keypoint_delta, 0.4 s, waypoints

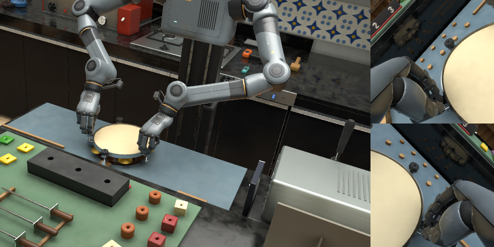R -245 740 1221, 0 100 -2, -16 -2 -99, 12, tips 15 31 123, 25 59 125, 6 60 124, -13 40 59. L -28 739 1134, -1 100 -3, 61 4 79, 12, tips 20 -31 124, 25 -62 125, 6 -58 124, -13 -41 59. Base. Camera 815, 7 48 88, 99 -14 0

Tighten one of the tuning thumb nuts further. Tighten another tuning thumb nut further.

R501501498504499486494500513t502505499i500498499m500498499r500502499 L499501498495500489501501514t496497499i500505499m500499500r500500504 B500500500
